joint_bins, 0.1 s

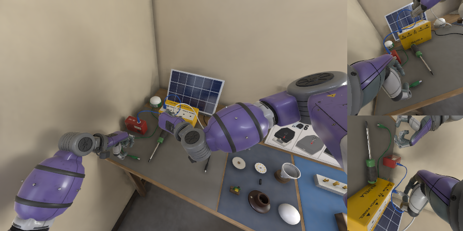R joints 95 45 -118 123 -20 -71 34, 514 -131 165, 82 -44 -37, 48 88 0, 0, tips 18 35 106, 19 54 108, 6 45 63, -10 43 56. L joints 37 23 -26 98 45 -69 -5, 474 78 45, -12 -17 -98, -81 58 0, 12, tips 17 -28 106, 18 -66 108, 6 -43 74, -10 -40 66. Torso joints 485. Base. Camera 135 -22 575, 66 -19 -72, -28 -96 0

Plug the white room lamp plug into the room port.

130 127 125 112 112 145 138 1 128 128 128 128 128 128 128 128 128 128 128 128 128 128 128 128 128 128 128 32 128 128 128 128 128 128 128 128 128 128 128 128 128 128 128 128
